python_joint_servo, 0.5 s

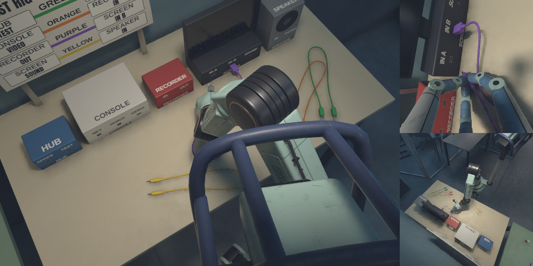R joints -1 25 128 56 -41 162, 492 -127 35, 58 -53 -62, -45 42 -79, 6, tips 0 -8 144, 12 5 146, -11 4 146. Torso joints 230. Base. Camera 11 304 1113, 34 -26 -90, -65 -76 -2
arm.servo_j([-0.019, 0.435, 2.240, 0.983, -0.716, 2.823])
arm.gripper.move(0.006)
arm.move_thumb(0.000, -0.008, 0.144)
arm.move_index(0.012, 0.005, 0.146)
arm.move_middle(-0.011, 0.004, 0.146)
torso.move(0.230)
base.move(0.000, 0.000, 0.000)

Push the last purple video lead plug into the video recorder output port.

arm.servo_j([-0.017, 0.392, 2.245, 1.018, -0.696, 2.776])
arm.gripper.move(0.000)
arm.move_thumb(0.000, -0.005, 0.143)
arm.move_index(0.003, 0.001, 0.142)
arm.move_middle(-0.002, 0.001, 0.141)
